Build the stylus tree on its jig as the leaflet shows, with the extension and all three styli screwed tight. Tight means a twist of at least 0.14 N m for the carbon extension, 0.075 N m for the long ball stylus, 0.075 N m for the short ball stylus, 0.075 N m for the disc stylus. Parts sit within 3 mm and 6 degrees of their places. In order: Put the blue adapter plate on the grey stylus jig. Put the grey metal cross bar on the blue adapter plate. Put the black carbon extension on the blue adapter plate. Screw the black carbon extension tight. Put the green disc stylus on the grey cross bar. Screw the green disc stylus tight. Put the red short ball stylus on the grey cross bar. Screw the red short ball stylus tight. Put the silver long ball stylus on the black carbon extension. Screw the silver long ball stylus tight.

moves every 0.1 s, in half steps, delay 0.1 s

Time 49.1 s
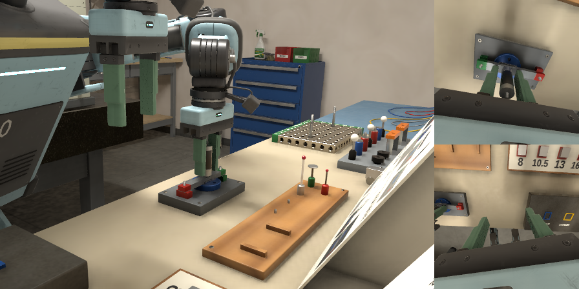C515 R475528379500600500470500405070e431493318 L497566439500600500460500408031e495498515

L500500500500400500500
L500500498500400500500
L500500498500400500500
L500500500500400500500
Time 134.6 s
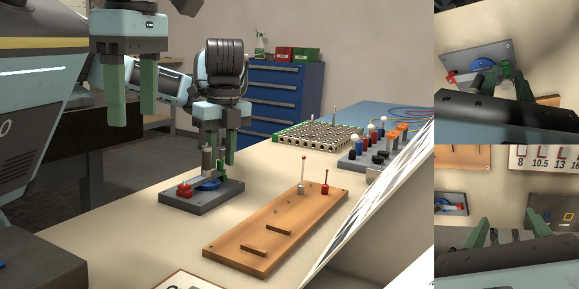C515 R475528379500600500470500405070e431493318 L504566449500600501582499558032e492542518

hold
hold
L500500498500500500497
hold
L500500500500500500497
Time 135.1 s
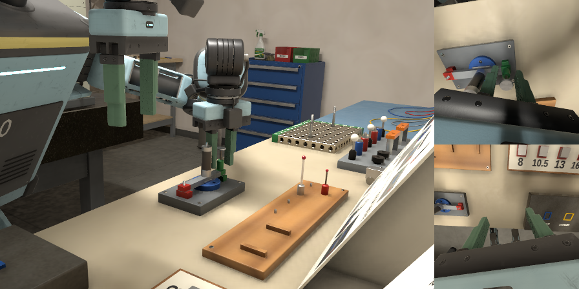C515 R475528379500600500470500405070e431493318 L504566449500600501581499559029e492542518

hold
L500500500500500500497
hold
L500500500500500500497
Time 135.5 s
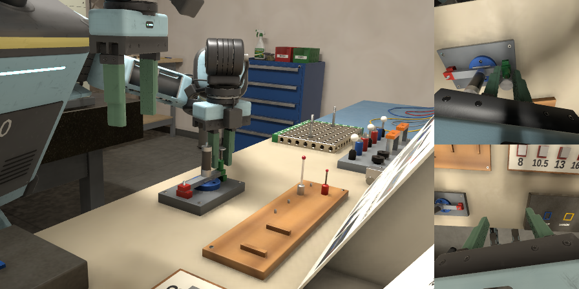C515 R475528379500600500470500405070e431493318 L504566449500600501581499559023e492542518

hold
L500500500500500500497
hold
L500500500500500500497
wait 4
L500500500500508500500
